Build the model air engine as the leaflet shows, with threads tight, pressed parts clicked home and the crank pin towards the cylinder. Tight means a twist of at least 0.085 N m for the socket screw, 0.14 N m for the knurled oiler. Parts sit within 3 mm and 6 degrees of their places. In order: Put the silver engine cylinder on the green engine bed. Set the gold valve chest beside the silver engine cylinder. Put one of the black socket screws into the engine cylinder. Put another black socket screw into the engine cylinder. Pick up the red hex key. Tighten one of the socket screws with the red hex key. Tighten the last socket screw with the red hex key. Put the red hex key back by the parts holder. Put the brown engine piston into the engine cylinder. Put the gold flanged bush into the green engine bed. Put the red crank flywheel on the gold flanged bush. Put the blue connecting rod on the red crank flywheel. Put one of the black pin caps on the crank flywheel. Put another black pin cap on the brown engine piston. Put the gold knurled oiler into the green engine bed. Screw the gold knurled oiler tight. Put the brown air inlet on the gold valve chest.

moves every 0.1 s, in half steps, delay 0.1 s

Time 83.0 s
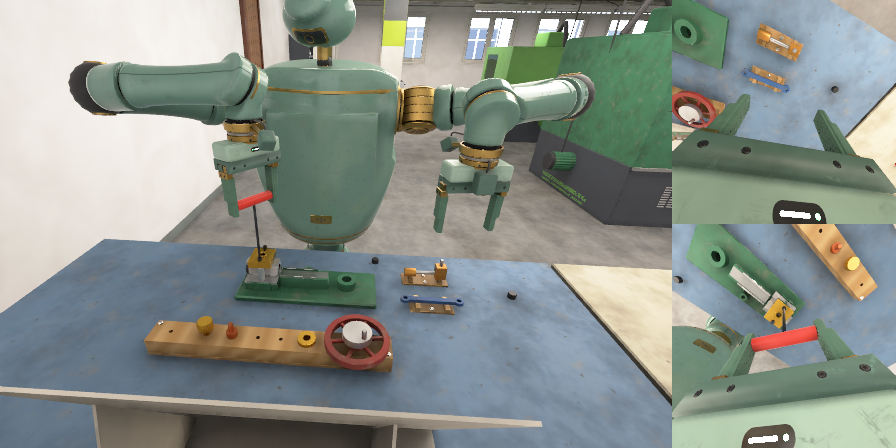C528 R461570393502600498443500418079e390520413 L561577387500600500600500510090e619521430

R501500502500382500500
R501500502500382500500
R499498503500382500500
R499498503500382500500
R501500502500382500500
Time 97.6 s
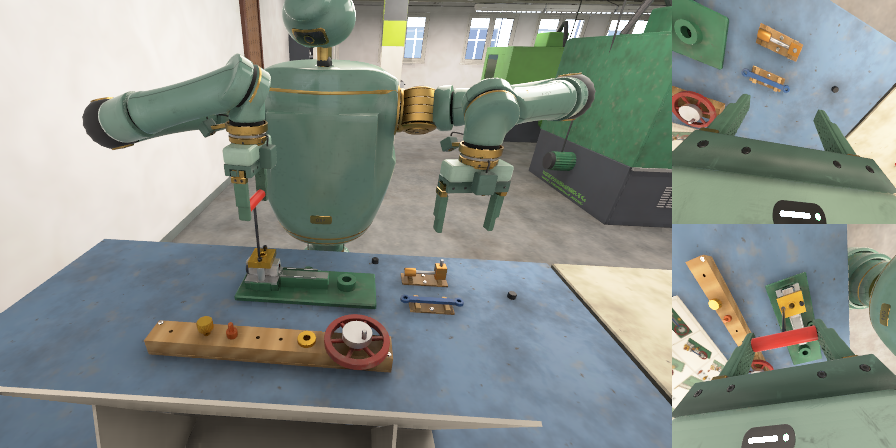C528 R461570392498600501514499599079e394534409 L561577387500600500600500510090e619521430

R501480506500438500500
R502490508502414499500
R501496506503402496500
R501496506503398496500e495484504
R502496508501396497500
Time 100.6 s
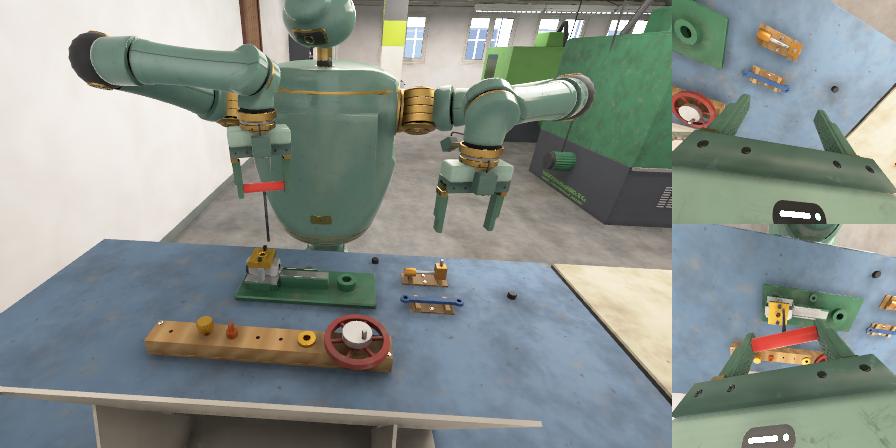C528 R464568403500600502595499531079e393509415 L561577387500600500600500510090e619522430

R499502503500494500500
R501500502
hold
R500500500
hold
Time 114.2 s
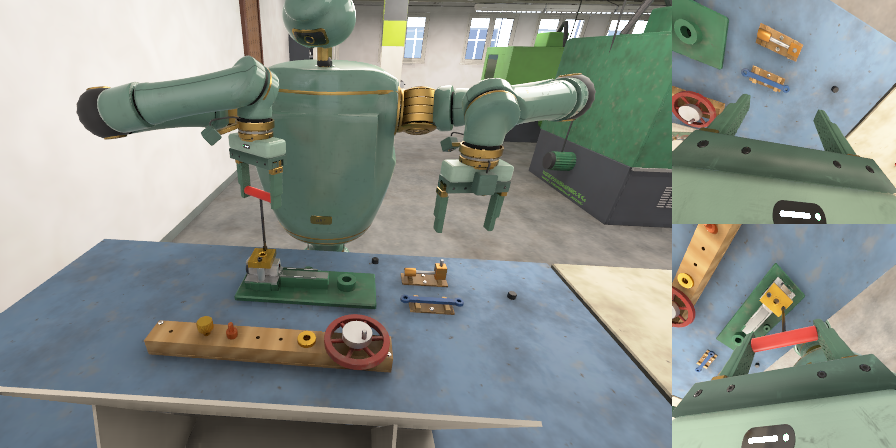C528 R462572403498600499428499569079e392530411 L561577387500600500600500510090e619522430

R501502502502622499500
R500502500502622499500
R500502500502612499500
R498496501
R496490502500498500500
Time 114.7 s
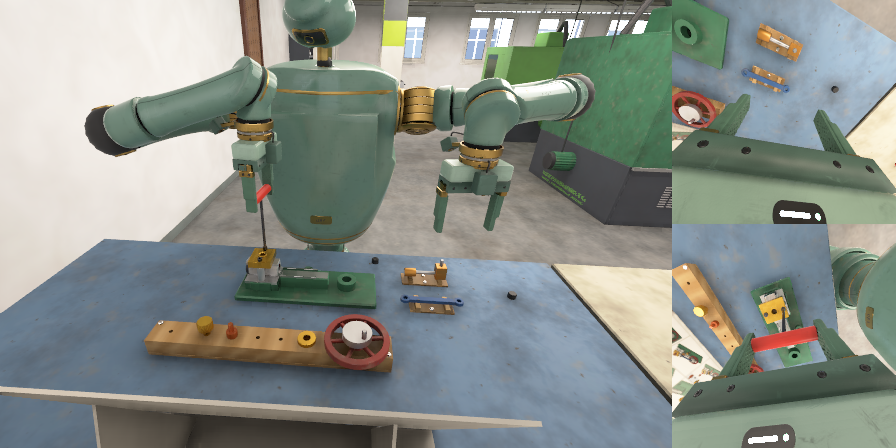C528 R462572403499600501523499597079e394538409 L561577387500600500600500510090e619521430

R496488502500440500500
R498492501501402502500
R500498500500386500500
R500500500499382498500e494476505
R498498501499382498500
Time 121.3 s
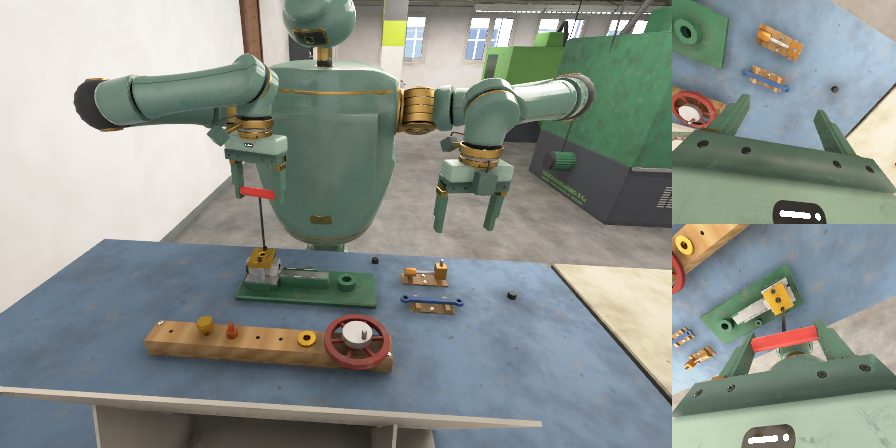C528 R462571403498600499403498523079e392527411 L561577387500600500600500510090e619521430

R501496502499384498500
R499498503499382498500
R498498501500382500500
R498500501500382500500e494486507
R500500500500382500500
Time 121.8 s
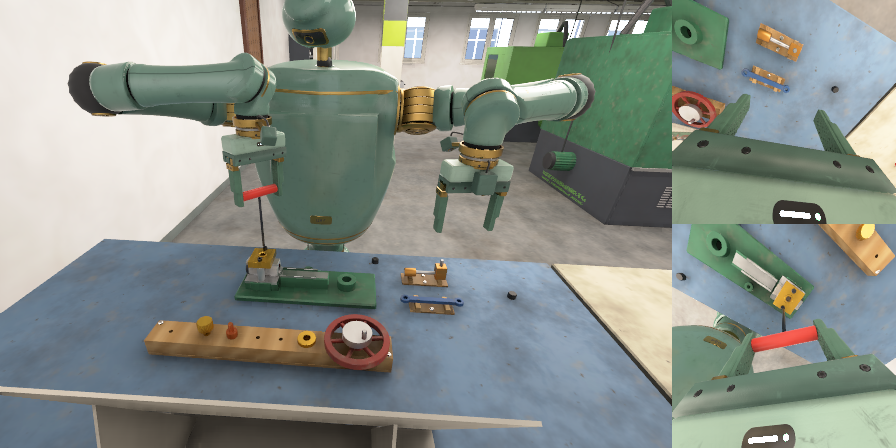C528 R461570403500600498434499425079e390520413 L561577387500600500600500510090e619521430

R501500502502382499500
R499498503502384499500
R498498501499384498500
R500498500499382498500
R500498500500382500500
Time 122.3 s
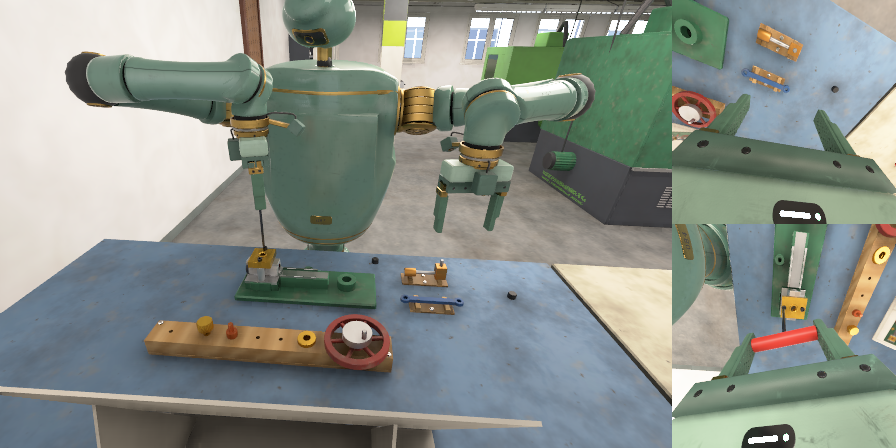C528 R461571403502600500535499406079e389517415 L561577387500600500600500510090e619522430

R501498502500382500500
R503500501500382500500
R501500502500382500500
R501498502500382500500
R501498502500388500500
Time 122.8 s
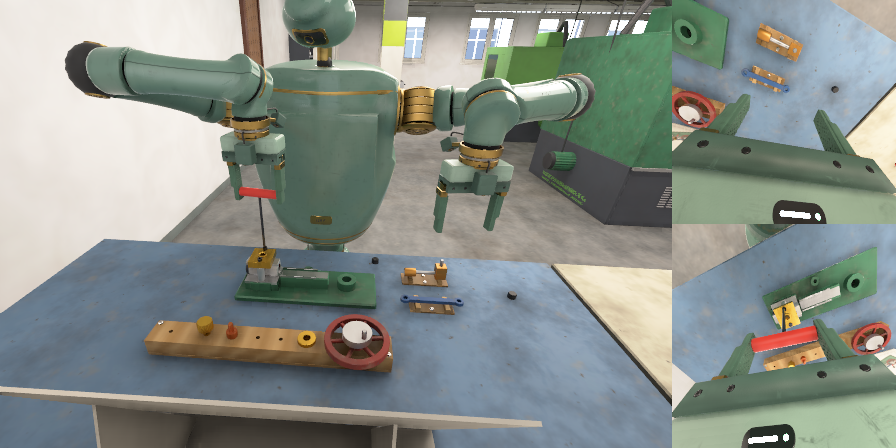C528 R461571403502600502599499488079e389512416 L561577387500600500600500510090e619522430

R499500503500424500500
R499502503500464500500
R501506502500488500500
R501510502
hold
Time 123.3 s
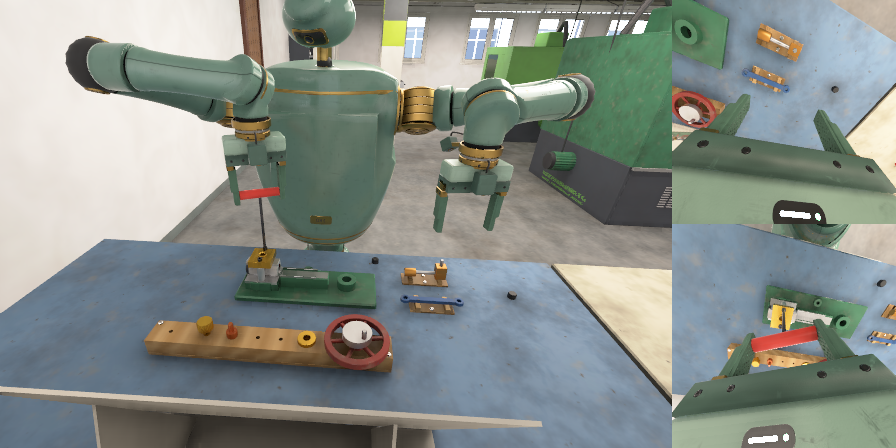C528 R461571403500600502594499535079e390510416 L561577387500600500600500510090e619521430

R500510500500500500500
hold
hold
R499504498
R498500496
R498504496
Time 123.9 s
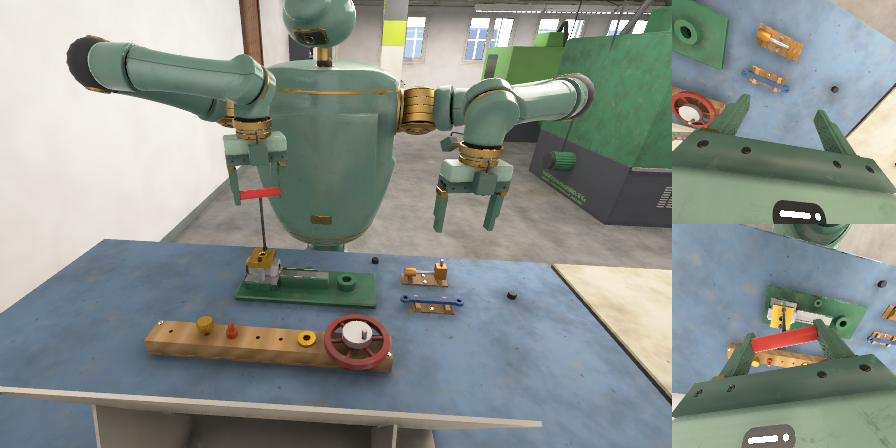C528 R461571403500600502594499535079e391510416 L561577387500600500600500510090e619522430

R500508500
hold
R500502500
hold
hold
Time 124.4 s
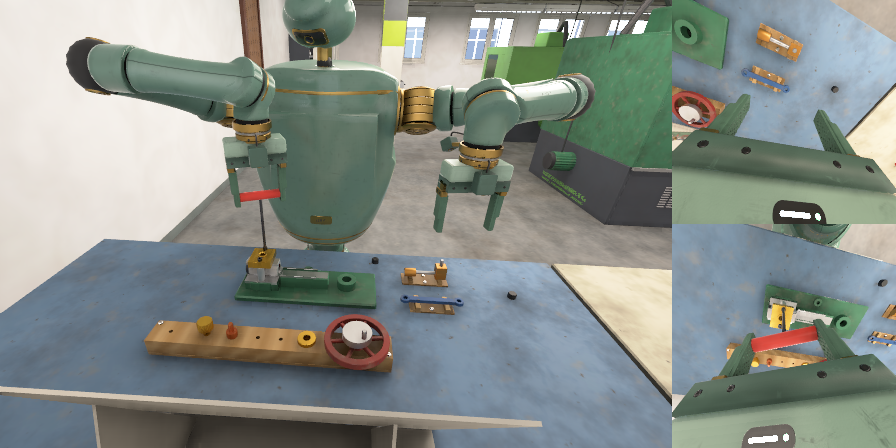C528 R462572403500600502594499535079e391511416 L561577387500600500600500510090e619522430

hold
R498502501500550500500
R499502503498600501500
R498502501498620501500
R498502501500622500500
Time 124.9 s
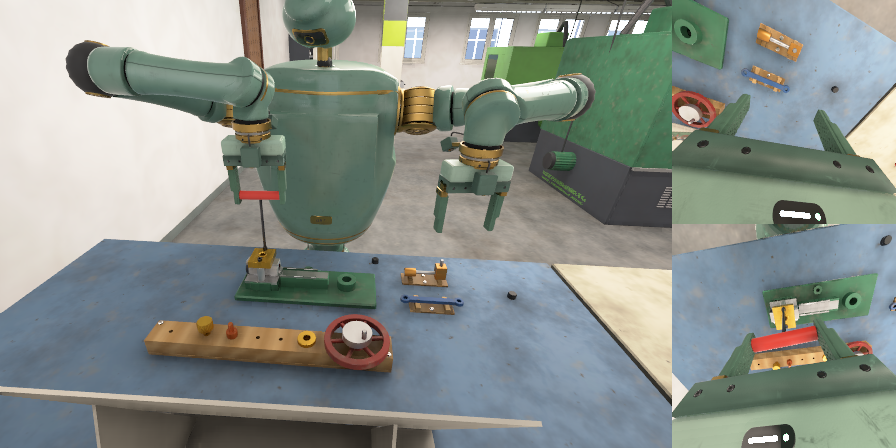C528 R462572403501600501599499490079e390512416 L561577387500600500600500510090e619522430

R497502499500624500500
R498502501501624502500
R498502501501624502500
R496502502501624502500
R496502502501624502500
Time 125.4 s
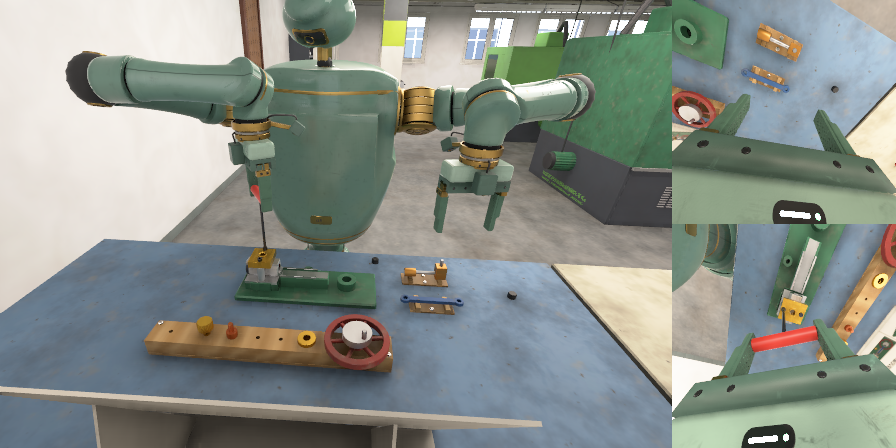C528 R462572403502600499535499406079e389516415 L561577387500600500600500510090e619522430

R496502502501624502500e503524492
R497502504501622502500
R497502504501622502500
R499502503501624502500
R499502503501624502500
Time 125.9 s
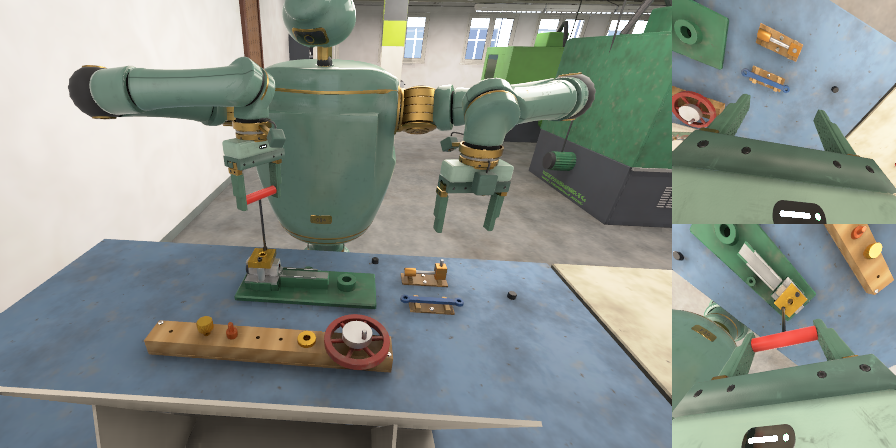C528 R462572404501600498431499427079e389522414 L561577387500600500600500510090e619521430

R499502503501624502500
R499502503500624500500
R498500501500624500500
R498500501501622502500
R498500501501622502500e511534490
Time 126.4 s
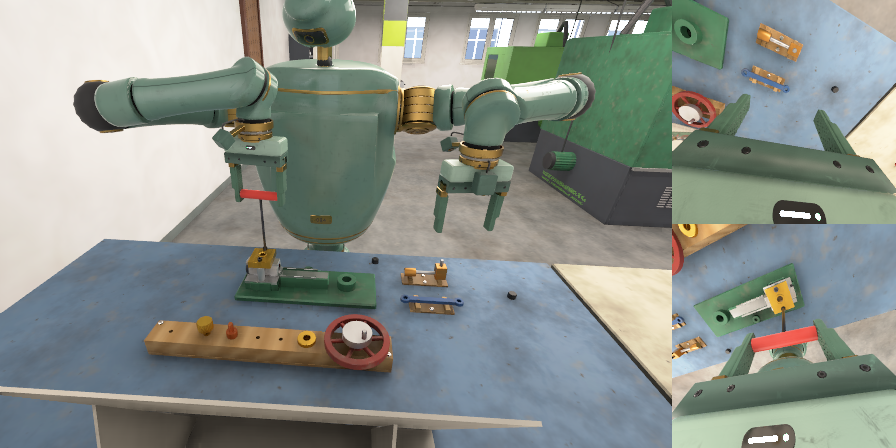C528 R462572403499600499405500531079e391528412 L561577387500600500600500510090e619521430

R498500501501622502500
R498502501501622502500
R498502501501622502500
R498502501500622500500
R500500500500612500500e504520498
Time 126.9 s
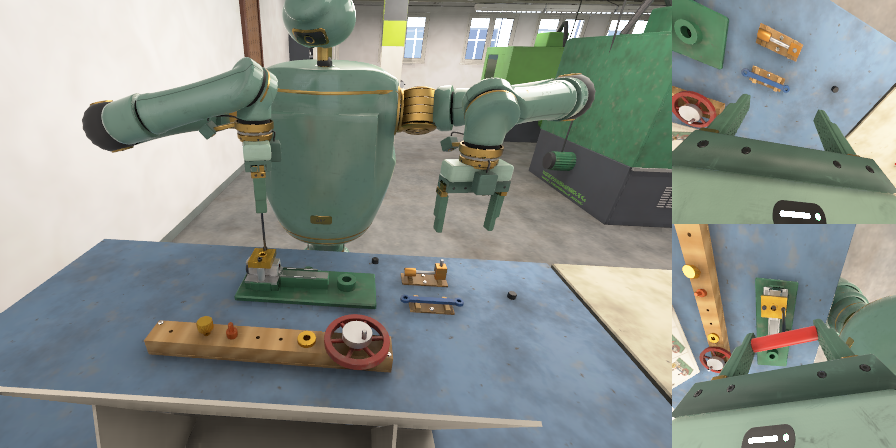C528 R462572403498600501486499599079e393536410 L561577387500600500600500510090e619521430

R500494500
R500488500500498500500
R500488500500440500500
R500494500500402500500
R498498501500386500500
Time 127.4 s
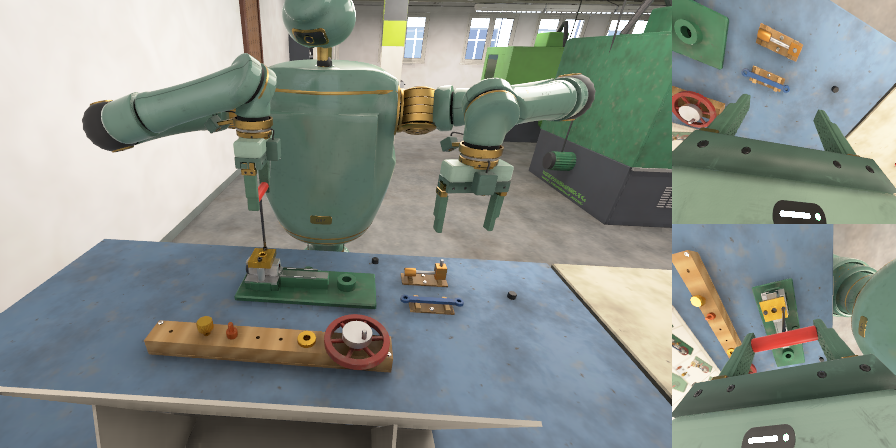C528 R462571403498600501496499600079e393536410 L561577387500600500600500510090e619521430

R498500501500382500500
R498500501500382500500
R501498502500382500500
R501498502499382498500
R501498502499382498500
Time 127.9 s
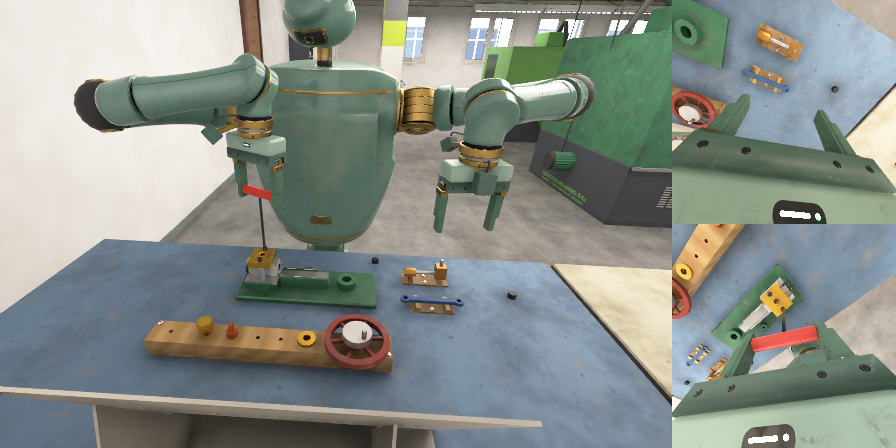C528 R462571403498600499410498543079e392527411 L561577387500600500600500510090e619521430

R498498501500382500500
R498498501500382500500
R500500500500382500500
R500500500500384500500
R501500502500384500500
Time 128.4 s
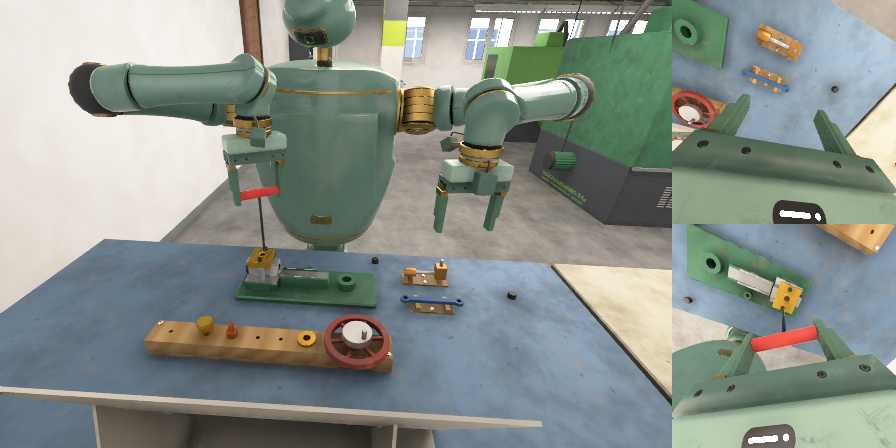C528 R462571403500600498420499440079e390521413 L561577387500600500600500510090e619521430

R501500502502382499500
R501498502502382499500
R501498502500382500500
R501498502499382498500
R501498502499382498500
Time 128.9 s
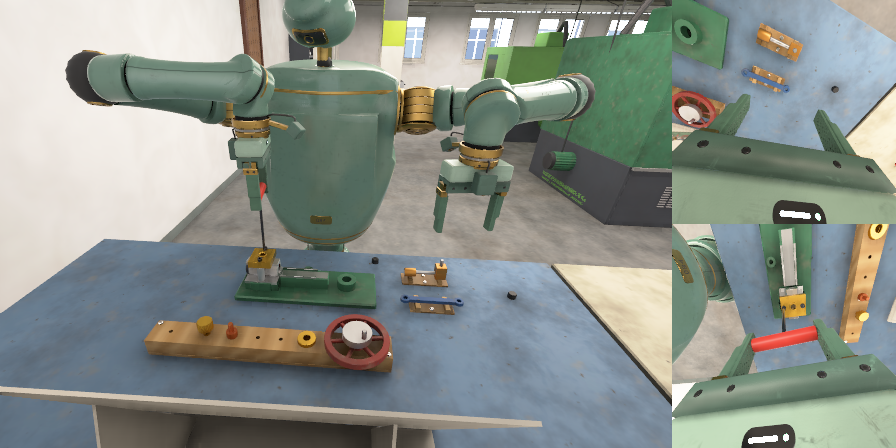C528 R461571403501600499515499401079e389516415 L561577387500600500600500510090e619521430

R498498501500382500500
R498498501500382500500
R501498502500382500500
R501498502500382500500
R500498500500382500500
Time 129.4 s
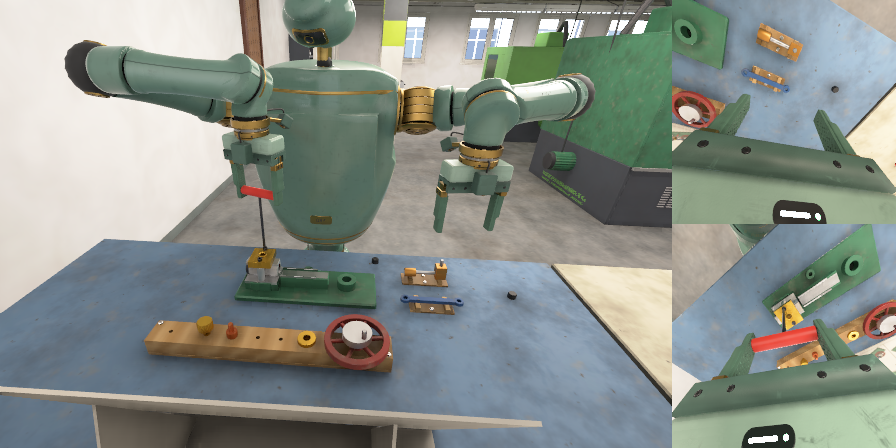C528 R461571403502600501594499467079e389512416 L561577387500600500600500510090e619521430

R500500500500390500500
R499502503500424500500
R499504503501464502500
R498508501500488500500
R500510500498496501500
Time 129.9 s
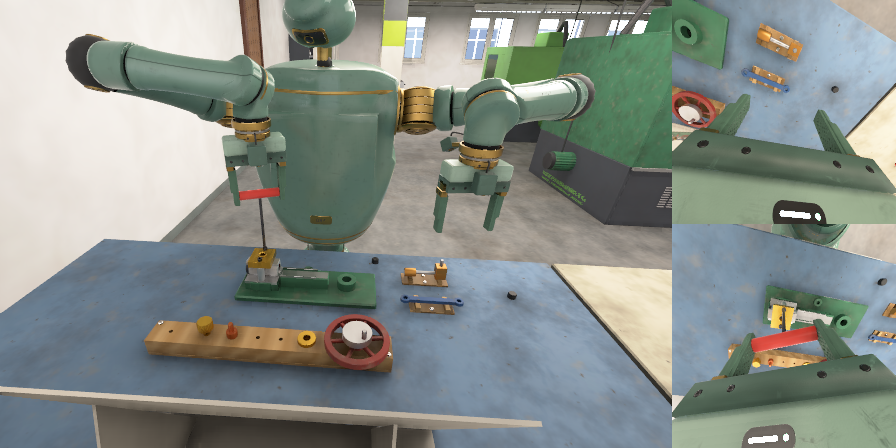C528 R461571403500600503594499534079e390510417 L561577387500600500600500510090e619521430

hold
hold
hold
R498506496
R498502496
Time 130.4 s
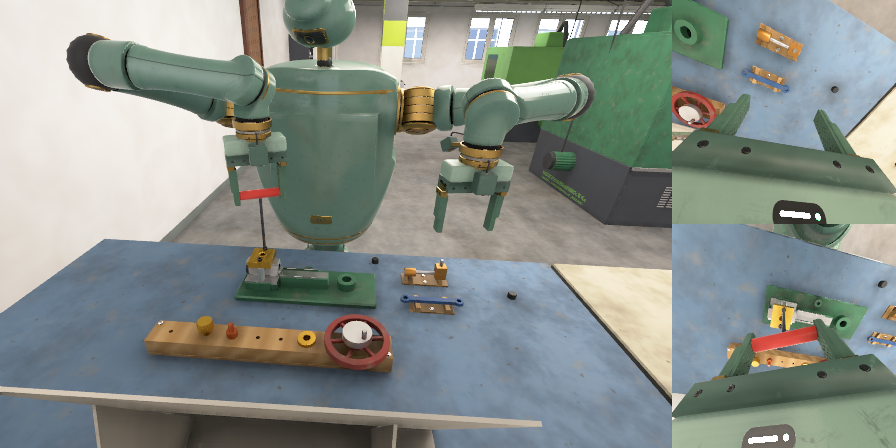C528 R461571403500600502594499535079e391509416 L561577387500600500600500510090e619521430

R498506496
R498510496
R499510498
hold
hold
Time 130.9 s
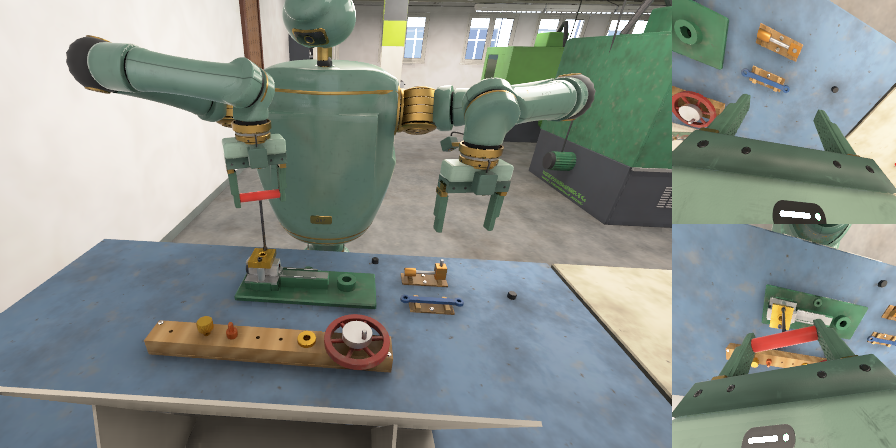C528 R462572403501600502594499535079e391510416 L561577387500600500600500510090e619521430

hold
R497504499498548501500
R497504499498596501500
R497504499498616501500
R497504499499616503500
R496504500499618503500
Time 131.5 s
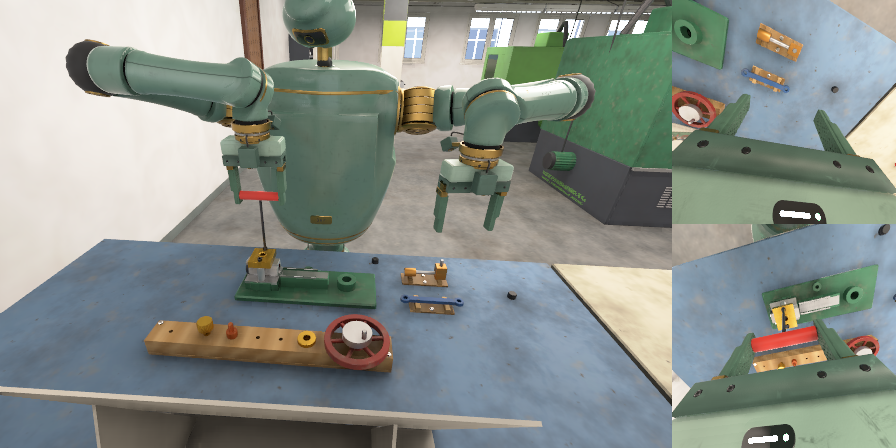C528 R461572403502600502598499482079e390512416 L561577387500600500600500510090e619521430

R496504502501618502500
R496504502501618502500
R496504502501618502500
R496504502501618502500
R496504502501616502500e501524493
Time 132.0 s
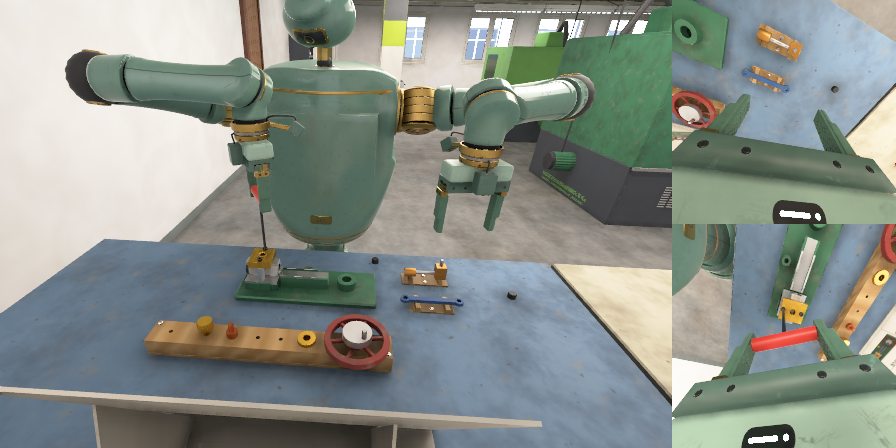C528 R461572403503600500533499405079e389516415 L561577387500600500600500510090e619521430

R498504501501616502500
R498504501501618502500
R498504501501618502500
R499504503501618502500
R499504503501618502500
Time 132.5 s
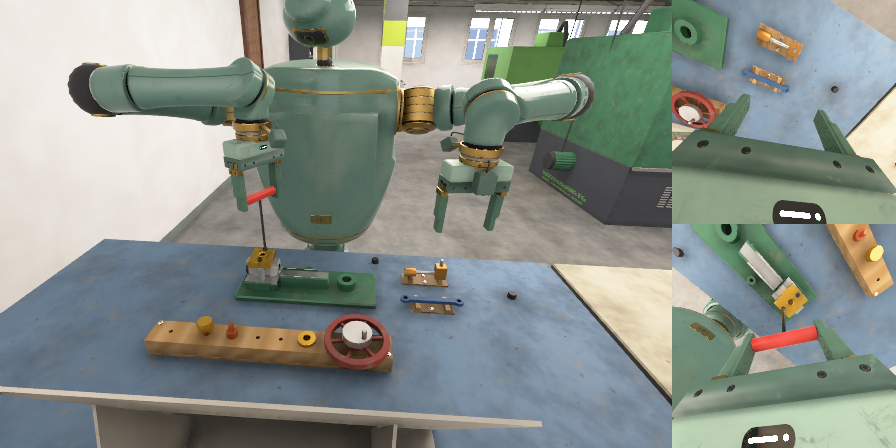C528 R462572403501600498434499425079e389521414 L561577387500600500600500510090e619521430

R499504503500618500500
R499504503500618500500
R501504502501618502500
R500504500501618502500
R500504500500618500500
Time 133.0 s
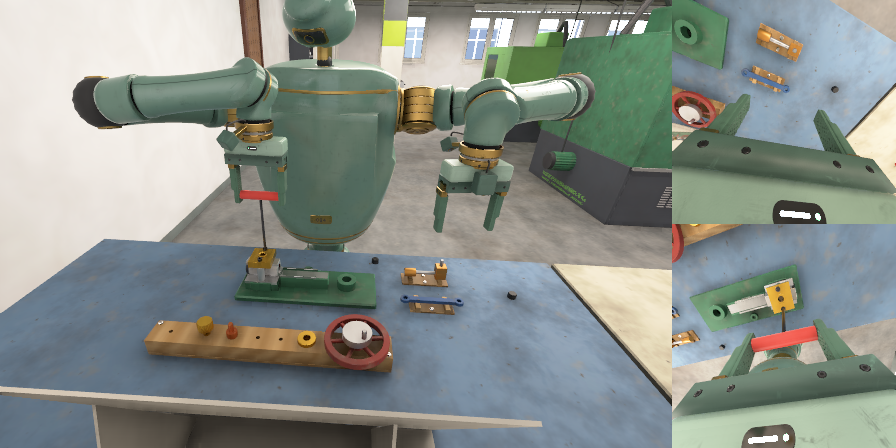C528 R462572403499600498402499521079e391527412 L561577387500600500600500510090e619521430

R500504500500618500500e506538493
R500504500500612500500
R500504500500594500500
R500504500500574500500
R498504501500564500500
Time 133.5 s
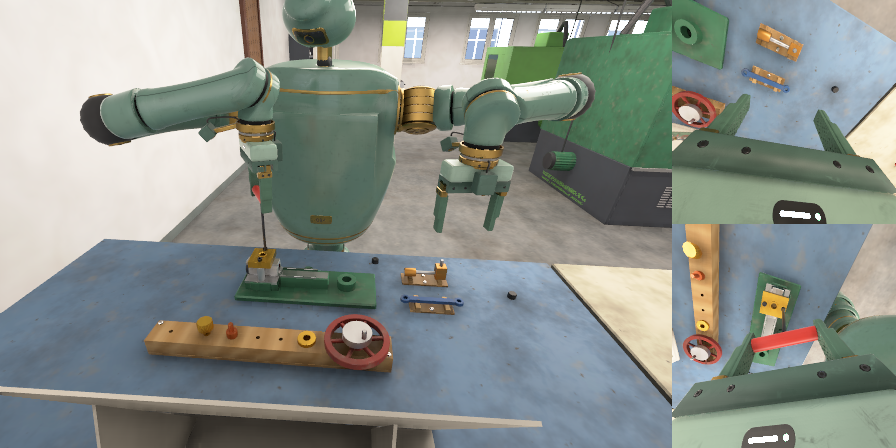C528 R462572403498600500464499593079e393534410 L561577387500600500600500510090e619521430

R498504501500562500500
R500504500500562500500
R500502500500558500500
R500502500500546500500
R498502501500532500500
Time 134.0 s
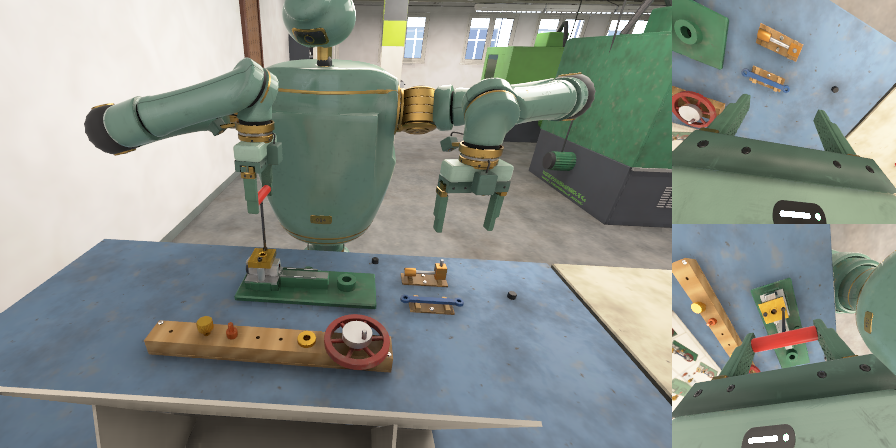C528 R462572403498600501517499599079e394538409 L561577387500600500600500510090e619521430

R498502501500524500500
R500498500500494500500
hold
hold
R501500502
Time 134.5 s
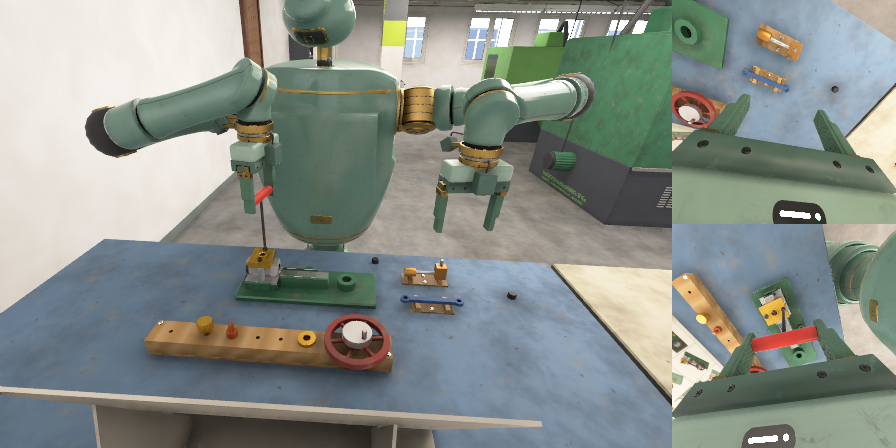C528 R462572403498600502525498597079e394539409 L561577387500600500600500510090e619521430

hold
R500498500500498500500
R500494500500490500500
R500490500500486500500
R500486500500490500500
